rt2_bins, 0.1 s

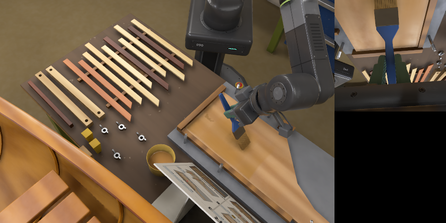R 578 31 137, -28 -38 -88, 81 -58 0, 15. Base. Camera 1040 -97 846, -52 -6 -85, -14 99 2

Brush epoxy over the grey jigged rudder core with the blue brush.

0 137 140 128 128 128 128 255 128 128 128
